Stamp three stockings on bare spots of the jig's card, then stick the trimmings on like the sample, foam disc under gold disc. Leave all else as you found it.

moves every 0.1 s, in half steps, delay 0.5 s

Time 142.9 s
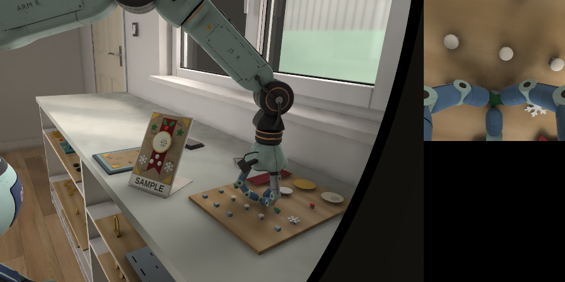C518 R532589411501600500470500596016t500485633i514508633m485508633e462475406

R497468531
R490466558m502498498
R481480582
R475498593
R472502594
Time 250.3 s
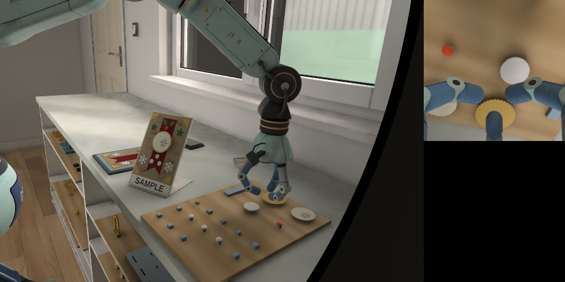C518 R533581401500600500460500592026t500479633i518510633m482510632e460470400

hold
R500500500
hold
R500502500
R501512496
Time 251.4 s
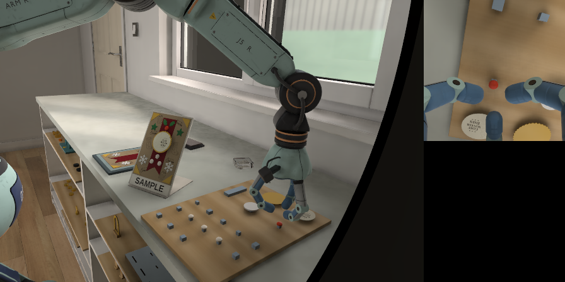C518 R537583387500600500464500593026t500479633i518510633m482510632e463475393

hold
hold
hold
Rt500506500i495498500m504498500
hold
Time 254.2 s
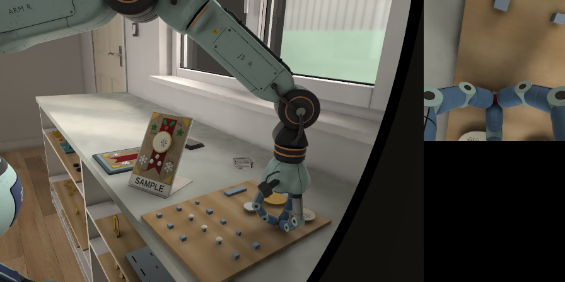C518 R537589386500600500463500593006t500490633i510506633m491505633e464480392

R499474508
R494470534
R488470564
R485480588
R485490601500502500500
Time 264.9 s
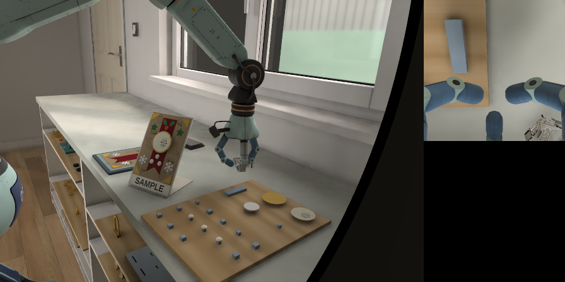C518 R519580437500600501490499599026t500479633i518511633m482510632e454465420

R445498423
R448500432499500502500
R450504437
R459504447
R471500458
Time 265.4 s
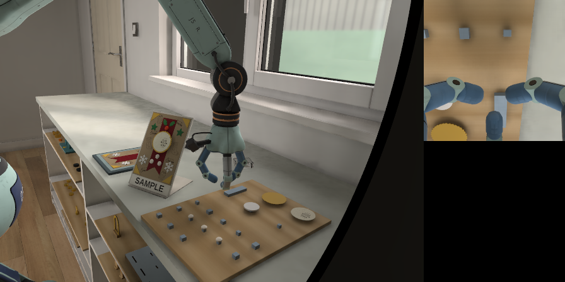C518 R506580412501600500489500599026t500479633i518511633m482510632e449453408

R479500471
R487502483
R495500492
hold
hold
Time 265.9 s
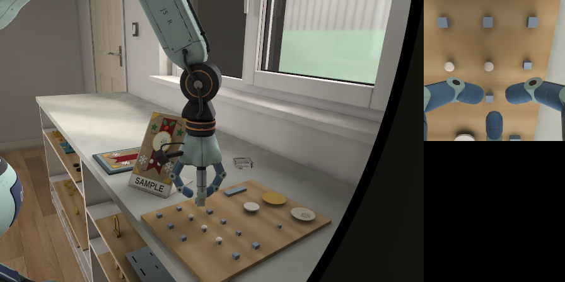C518 R493581395500600500489500599026t500479633i518511633m482510632e445446400

R500500500
R500502500
R498512499
R498524499
R498532499
R500532500
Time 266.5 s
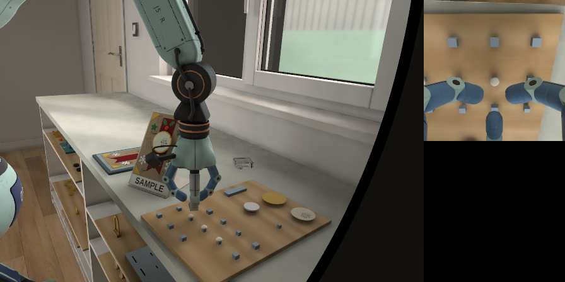C518 R491581392500600500489500599026t500479633i518511633m482510632e444445398

R498526499
R498516499
hold
R500502500
hold
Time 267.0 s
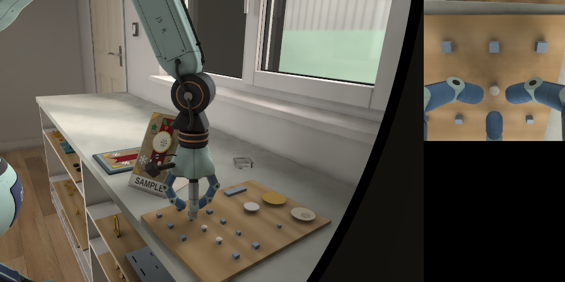C518 R490586391500600500489500599026t500479633i518511633m482510632e447448398

hold
Rt500506500i495497500m504498500
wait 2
Rt500504499i495497499m504498500
Rt500504500i495497500m504498500
Rt500504500m504498500
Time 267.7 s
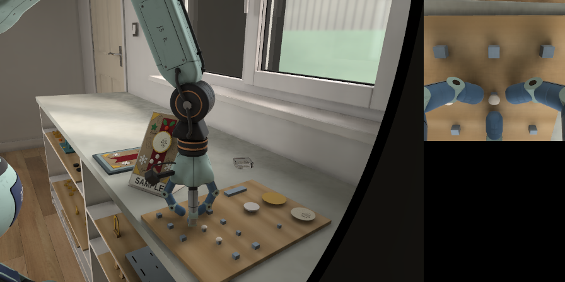C518 R490589391500600500489500599026t500479633i518511633m482510632e449450397

Rt500504500i496497500m504497500
Rt500504500i495497500m504497500
Rt500499500i500500499m504497500
Rt500501499i498499498m501499499
Rt500503497i496498496m503498497
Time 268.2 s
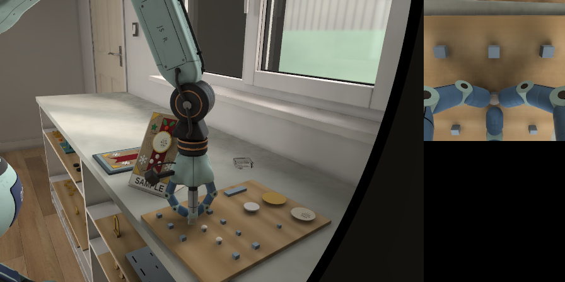C518 R490589391500600500489500599010t500487632i511506633m488507632e449450397

Rt500503498
Ri496498498m503499498
hold
hold
R500498500
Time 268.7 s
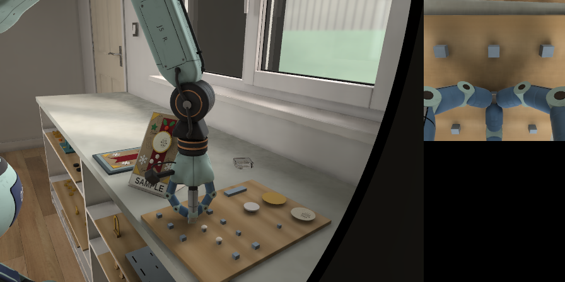C518 R490589391500600500489500599006t500488633i509506633m491505633e449450398

hold
R498498499
hold
R500498500
hold
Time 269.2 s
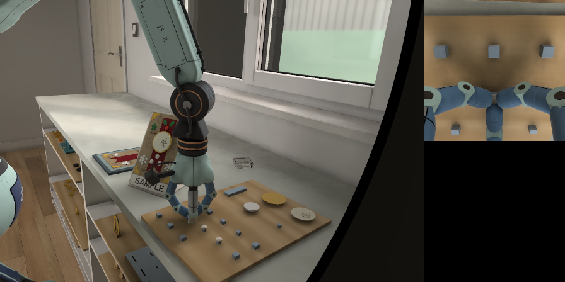C518 R490589391500600500489500599006t500489633i509506633m490506633e449450397

R503496499
R502484501
R504472506
R519466530i497497498
R534468553
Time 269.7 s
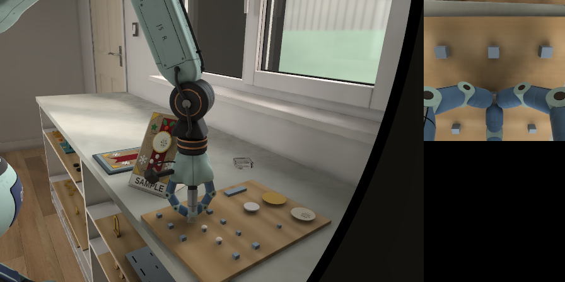C518 R490589391500600500489500599006t500489633i509506633m491506633e448450397

R546478574500496500500
R552492585500492500500
R556502586500490500500
R555506584500488500500
R551504589501486498500
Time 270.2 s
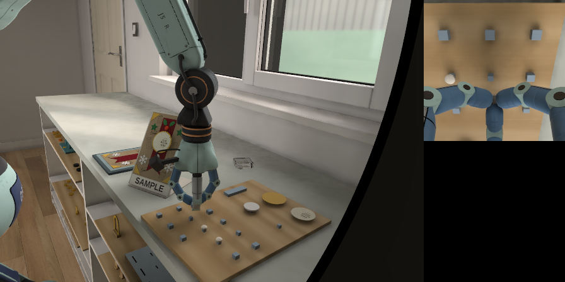C518 R493583396500600500489500599006t500489633i509506633m491506633e446447399

R543502594503484499500
R536502600502482501500
R528502599500480500500
R517502600501480498500t500502499i497497497m503497497
R508502601503480499500
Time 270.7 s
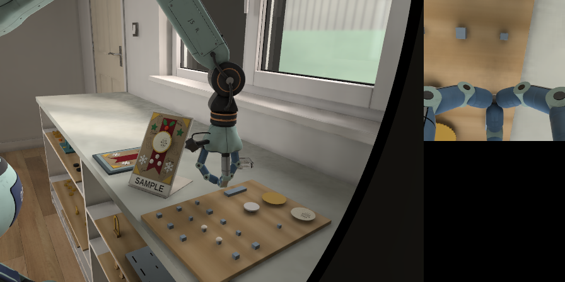C518 R508581418500600499480501598006t500489633i509506634m491506633e449453410

R493500597503482499500
R476498597501482498500
R460498592500482500500
R449502582502484501500
R439500580502486501500
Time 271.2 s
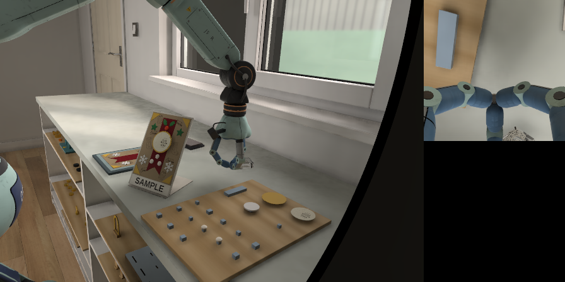C518 R515582446500600499463501593006t500489633i509505634m491506633e452463422

R427498578500488500500
R419500571500490500500
R413502558
R410504544502498501500
R407502534
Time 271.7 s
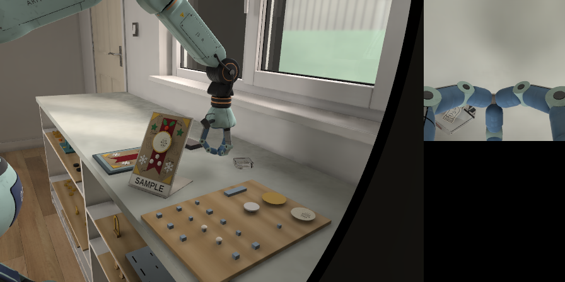C518 R506582471500600500448500585006t500488633i509505633m491505632e447466435

R403502527
R402502518
R401500505
R399498491
R398498482
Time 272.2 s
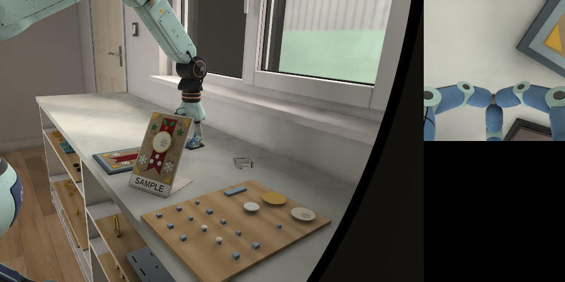C518 R482582487501600500443500582006t500488633i509505633m491505632e437460444

R401498475t500503498i497498498m502498498
R412496468
R424498462
R435508462
R445518465
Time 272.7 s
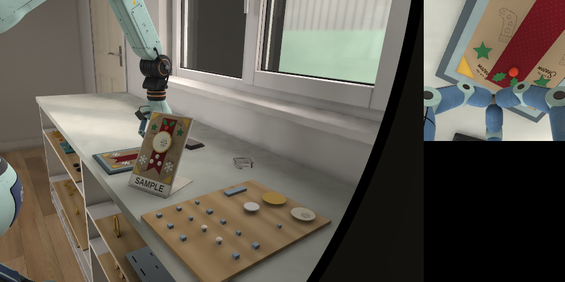C518 R454582489501600500443500582006t500488634i509505633m491505632e425451447

R464528476
R481532487
R494526494
R499518497
R500510500
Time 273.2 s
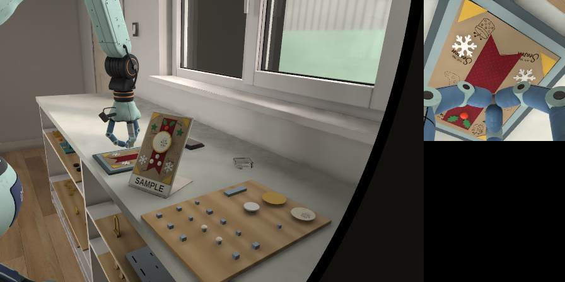C518 R433583480501600501443500582006t500488633i509505633m490505632e415442445

hold
hold
hold
R501502503
R501504503
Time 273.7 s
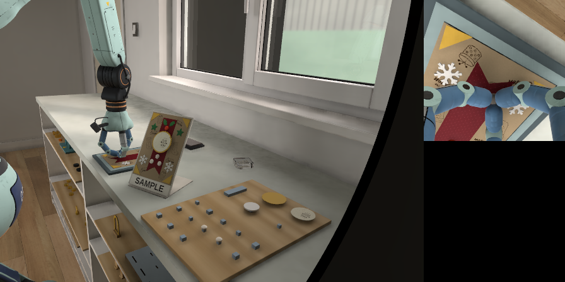C518 R429589477500600500443500582006t500488633i509505633m490505632e416445449

R499506502
R498506499
R500504500
hold
Rt500504497i497499499m502498499
hold
R500502500
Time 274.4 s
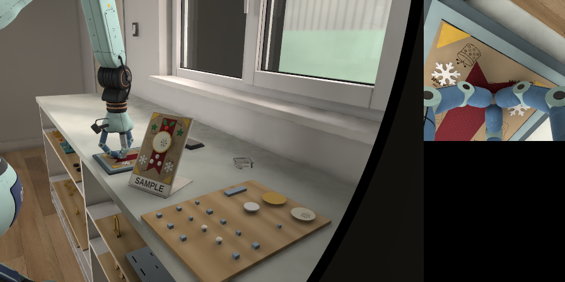C518 R429590478500600500443500582006t500488633i509505633m490505632e416446449

hold
Rt500503499i498499499m501498499
Rt500501500i499499500m501499500
Rt500499500i501501500m499501500
Rt500496500i503502500m497502500
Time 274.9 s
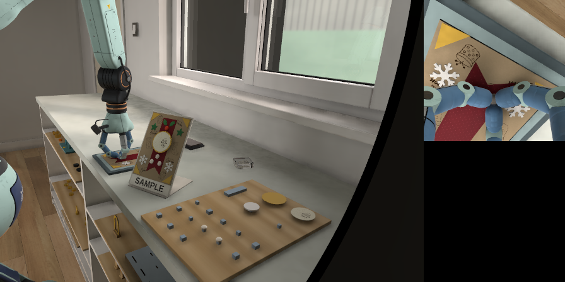C518 R429591478500600500443500582006t500489633i509505633m490505633e417447450

Rt500494500i505503500m495503500
Rt500494500i508504500m495503500
Ri507504500
Ri506503499
Ri501501500
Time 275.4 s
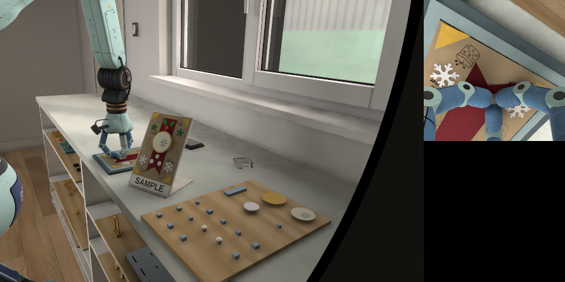C518 R429591478500600500443500582006t500489633i509505634m490505633e417447450

R500498500
R502496501i498499500
R502492501
R500492500
R500494500
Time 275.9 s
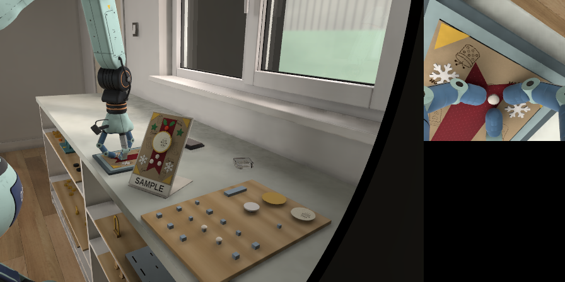C518 R429591478500600500443500582021t500482633i517510633m485508633e417447450

hold
hold
hold
Rt500505500i496497500m505498500
hold
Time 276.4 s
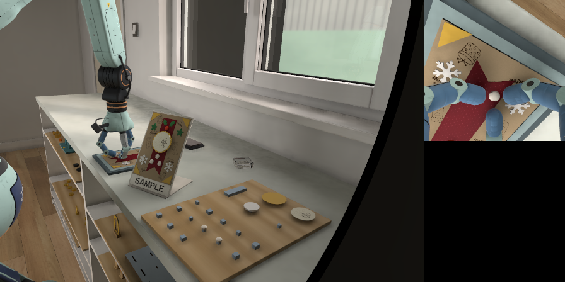C518 R429590478500600500443500582021t500482633i516509633m484509633e416446449

Rt500505500i495497500m505498500
Rt500505500i495498500m505497500
Rt500505500i495498500m505497500
Rt500505500i495498500m505497500
Rt500505500i495497500m505497500
Rt500505500i495497500
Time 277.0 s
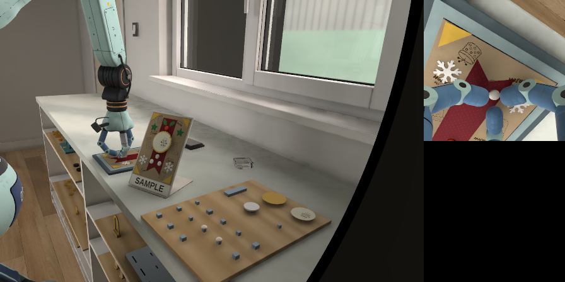C518 R429589478500600500443500582013t500486633i513507633m488507633e416446449

Rt500504497i496497496m505497496
R501502498t500511492i486492488m514491488
R499506497t500518485i478487477m523486476
R498510499t500522480i474485470m527484468
R500510500t500521481i474485471m526484469
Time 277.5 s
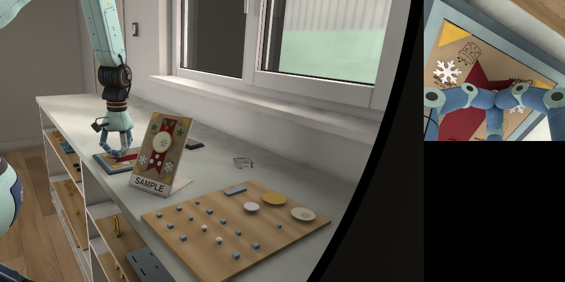C518 R429589478500600500443500582000t500492634i507504634m494504634e416446449

Rt500520482m526485471
R500510500
hold
hold
hold
R500496500t500517485i477487476m523486475
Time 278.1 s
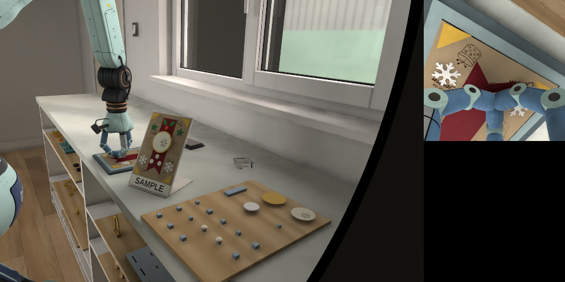C518 R429590478500600500443500582000t500495632i506503632m495503632e417446449

R504480501t500505493i490494488m510494488
R517460511t500490500i506504498m493503498
R535448526t500484502i513507500m487507500
R560462541t500486503i512507502
R580484548t500492501i509505503
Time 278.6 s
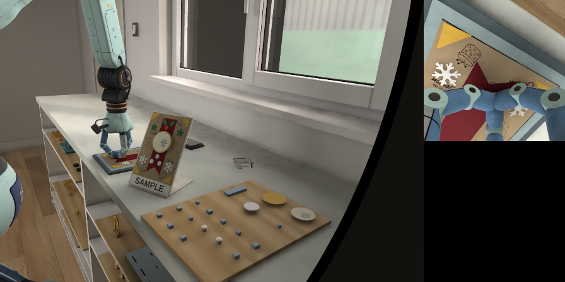C518 R429590478500600500443500582000t500495632i506503632m495503632e417446449

R593496544
R596500535
R593502521
R595502509501498498500
R599500497
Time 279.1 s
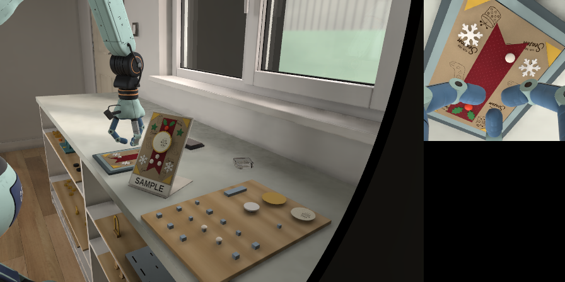C518 R439581484500600500443500582022t500480633i516509632m484509632e416443445

R600500487
R597500480
R591502471
R590502458
R587502446
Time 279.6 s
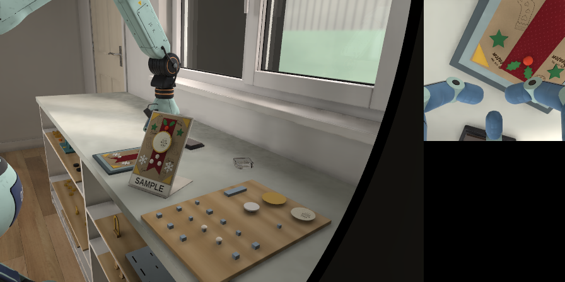C518 R466581491500600500442500582026t500479632i518510633m482510632e427452447

R577500439
R568500429
R558498421
R548496415498498499500
R541498410
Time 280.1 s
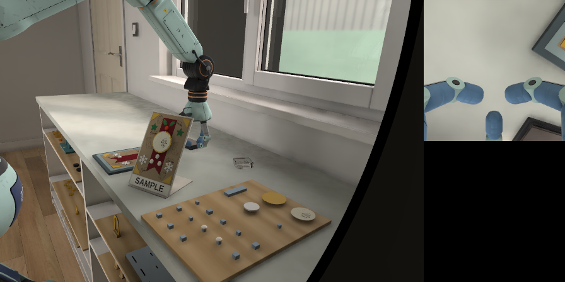C518 R492581482500600500442500582026t500479632i518510633m482510632e439461442

R533504410
R522502408
R515496405
R504498401
R494502398
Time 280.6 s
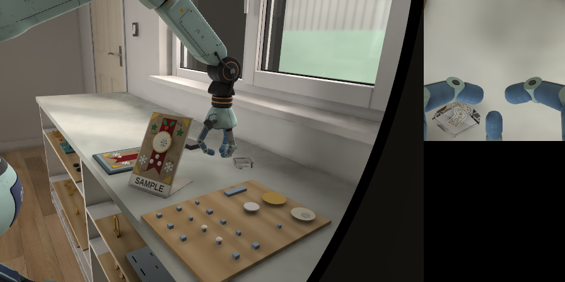C518 R509580461500600500441500581026t500479632i518510633m482510632e447464432

R491502395
R486502397500498500500
R476500400
R471498404
R466498407
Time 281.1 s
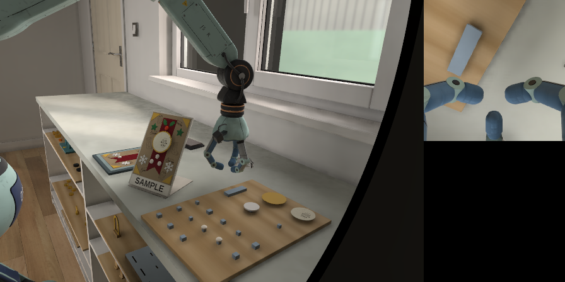C518 R513581434500600500441500581026t500479632i518510633m482510632e451460419

R464500411
R468500418
R473498427
R476498436
R478500448
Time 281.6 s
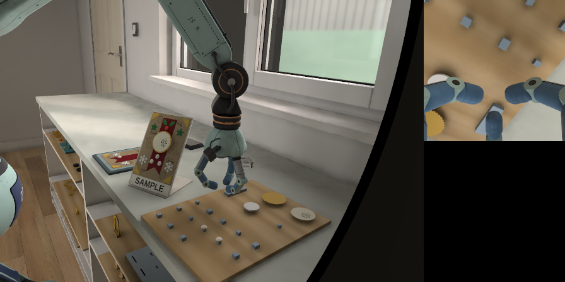C518 R507581406500600501441500581026t500479632i518510633m482510632e450453406

R485502465
R491504478
R495502490
hold
R500500500
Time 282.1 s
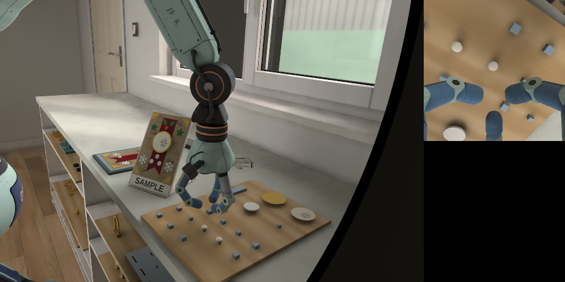C518 R499580386501600501441500581026t500479632i518510633m482510632e447448395

hold
R500502500
R500512500
R501524498
R503530499
R502532501
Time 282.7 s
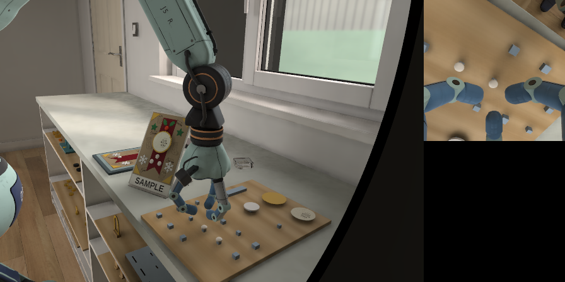C518 R497581382500600500441500581026t500479632i518510633m482510632e447448392

R501524503
R502516501
hold
hold
hold
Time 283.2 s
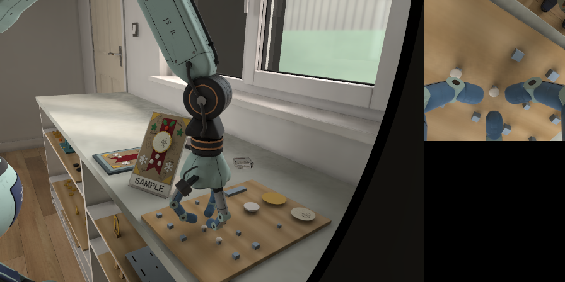C518 R497586381500600500441500581026t500479632i518510633m482510632e449451392

hold
Rt500505500i495498500m504498500
hold
Rt500505500i495498500m504498500
Rt500504500i495497500m504498500
Rt500504500i496497500m504498500
Rt500504500i496497500m504498500
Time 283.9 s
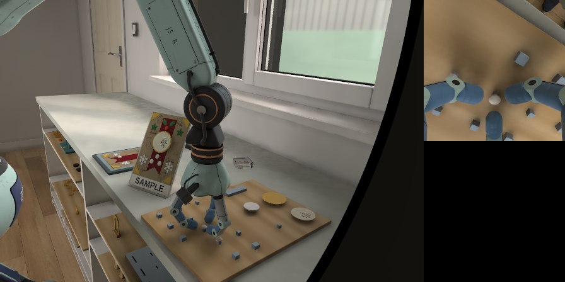C518 R498589382500600500441500581026t500479632i518510633m482510632e451453392

Rt500504500i495497500m504498500
Rt500504500i495497500m504498500
Rt500504500i499500499m504498500
Rt500500499i497499498m501499499
Rt500502498i496498496m503498497
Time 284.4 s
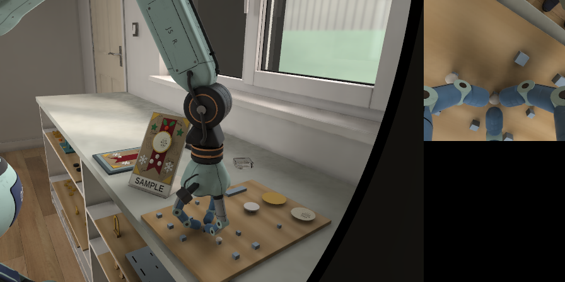C518 R498589382500600500441500581012t500486632i512507633m487507633e451453392

hold
hold
hold
hold
hold
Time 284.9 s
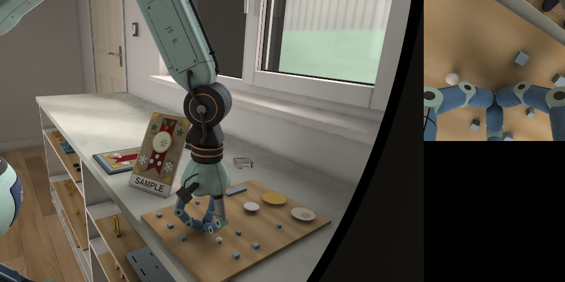C518 R498589382500600500441500581006t500490633i510506634m490506634e451453392

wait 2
R500498500
hold
R500498500
R500496500
R501484503
R504474508
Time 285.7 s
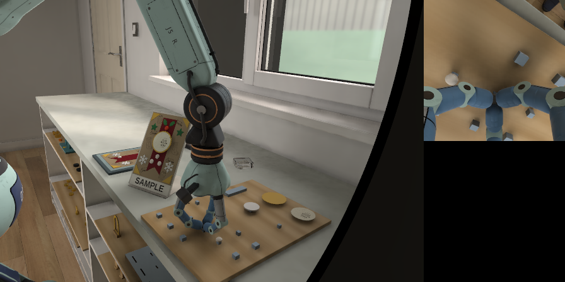C518 R497589382500600500441500581006t500489633i509505633m490506633e451453392

R516472533
R531474560500498500500
R541482576500496500500
R542490585500494500500
R539494593500490500500
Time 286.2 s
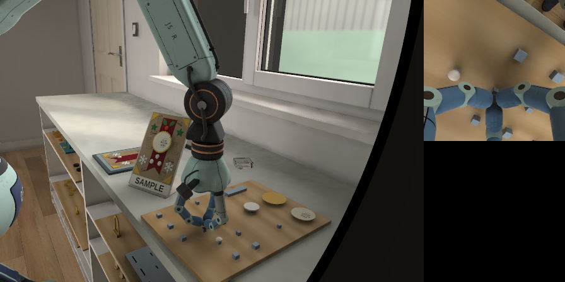C518 R498586382500600500441500581006t500489633i509505633m490506633e450452392

R535496598500488500500
R525498602502486501500
R518500604502482501500
R510502603500482500500i497498498m504499497
R503502599501482498500
